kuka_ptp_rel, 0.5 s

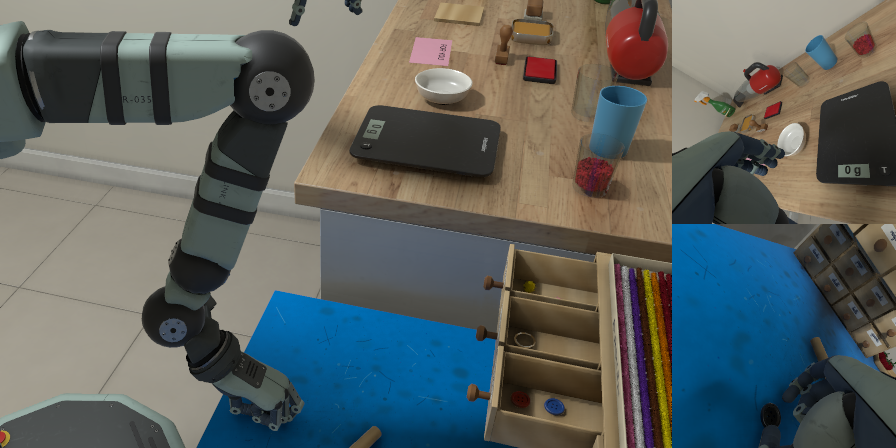R joints 95 22 -11 125 8 64 27, 294 -383 2, -1 0 -100, 76 -65 -1, 15, tips 14 20 91, 14 59 91, 5 36 62, -8 34 55. L joints 132 -10 64 71 66 -13 -8, 558 -69 384, 0 0 -100, -100 0 0, 81, tips 13 10 103, 18 -89 104, 3 -89 105, -11 -90 102. Torso joints 755. Camera 90 -908 746, 40 68 -61, 87 -50 1

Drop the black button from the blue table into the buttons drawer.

R: PTP_REL {A1 -1.01, A2 0.18, A3 0.53, A4 -1.03, A5 0.23, A6 -0.12, A7 0.14}
R: GRIP(12.6)
R: SET_thumb({thumb_x 1.0, thumb_y 2.9, thumb_z -0.2})
R: SET_index({index_x 0.1, index_y -2.2, index_z 0.6})
L: PTP_REL {A1 -0.05, A2 -0.19, A3 -0.07, A4 -0.29, A5 0.00, A6 -0.11, A7 -0.09}
